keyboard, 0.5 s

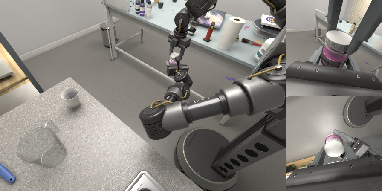R 200 507 720, 0 100 0, 70 0 -72, 56. L 199 566 729, -7 25 97, 100 0 7, 67. Camera 652, 2 77 64, 100 -3 0

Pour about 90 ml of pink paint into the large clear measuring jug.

R> a1 r7 s1 q42 x6 L> x8
